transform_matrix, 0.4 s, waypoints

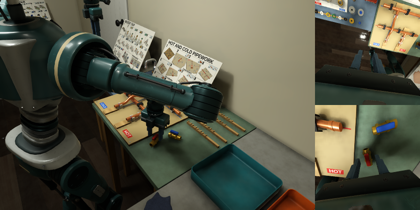R 274 -295 43, 0 -1 -100, -1 -100 1, 44. L 444 151 363, 0 0 -100, -40 -92 0, 30. Base. Camera -301 -658 683, 70 43 -58, 53 -85 1
right matrix: 1.000 -0.015 -0.004 0.274 -0.015 -1.000 -0.006 -0.295 -0.004 0.006 -1.000 0.043; gripper: 0.044
left matrix: 0.917 -0.399 0.002 0.444 -0.399 -0.917 0.000 0.151 0.002 -0.001 -1.000 0.363; gripper: 0.030
base: 0.000 0.000 0.000

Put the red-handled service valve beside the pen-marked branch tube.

right matrix: 1.000 -0.024 0.002 0.262 -0.024 -1.000 0.000 -0.295 0.002 0.000 -1.000 0.017
left matrix: 0.916 -0.400 0.001 0.444 -0.400 -0.916 0.000 0.151 0.001 0.000 -1.000 0.363
